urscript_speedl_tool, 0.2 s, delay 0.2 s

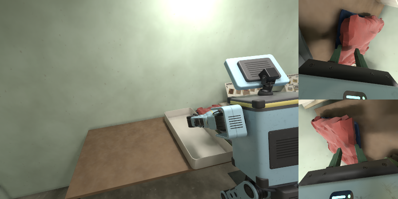R 763 804 1252, -39 67 63, 14 72 -68, 40. L 614 803 1224, 8 68 73, -14 -72 68, 40. Base. Camera 906, -4 40 92, 100 9 0

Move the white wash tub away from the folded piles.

speedl(in_tool([-0.028, -0.039, -0.108, 0.00, 0.00, 0.00]), a=5) # right
rq_move(138) # right
speedl(in_tool([-0.025, 0.039, -0.110, 0.00, 0.00, 0.00]), a=5) # left
rq_move(139) # left
set_base([0.000, 0.000, 0.00])
